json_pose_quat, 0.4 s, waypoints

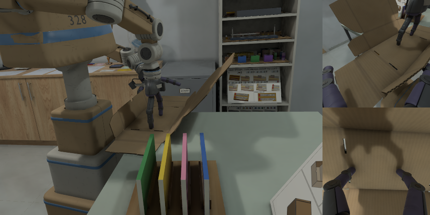R 337 -27 818, 0 1 -100, -8 100 1, 99, tips 0 -59 146, 0 57 147. L 284 185 853, 73 -49 -47, -57 -82 -3, 126, tips 0 102 126, 0 -102 128. Base. Camera 683 -842 1169, -35 88 -33, 94 34 -7
{"right": {"position": [0.337, -0.027, 0.818], "rotation": [0.000, -0.039, 0.999, 0.005], "gripper": 0.099, "thumb": [0.000, -0.059, 0.146], "index": [0.000, 0.057, 0.147]}, "left": {"position": [0.284, 0.185, 0.853], "rotation": [0.143, 0.816, -0.263, 0.494], "gripper": 0.126, "thumb": [0.000, 0.102, 0.126], "index": [0.000, -0.102, 0.128]}, "base": [0.000, 0.000, 0.000]}

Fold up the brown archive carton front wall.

{"right": {"position": [0.335, -0.028, 0.808], "rotation": [0.000, -0.037, 0.999, -0.002], "gripper": 0.103, "thumb": [0.000, -0.058, 0.146], "index": [0.000, 0.060, 0.148]}, "left": {"position": [0.323, 0.190, 0.845], "rotation": [0.160, 0.837, -0.225, 0.473], "thumb": [0.000, 0.103, 0.125]}}
